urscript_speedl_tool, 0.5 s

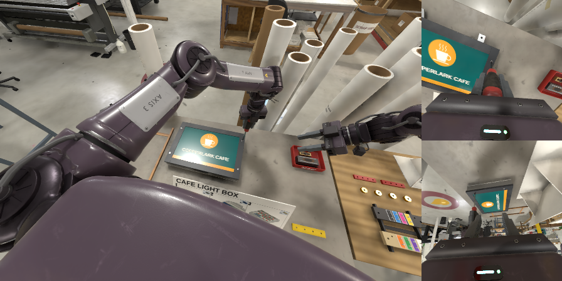R 349 462 283, -67 71 22, -31 -1 -95, 47. L 187 558 445, -1 100 0, 100 1 4, 29. Base. Head 23 57. Camera 1638, 0 84 54, 100 0 0

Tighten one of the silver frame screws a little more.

speedl(in_tool([0.000, 0.000, 0.000, 0.00, 0.00, 0.00]), a=5) # right
rq_move(147) # right
speedl(in_tool([-0.002, 0.000, 0.002, 0.00, 0.00, 1.19]), a=5) # left
rq_move(254) # left
set_base([0.000, 0.000, 0.000])
set_head([0.00, 0.00])
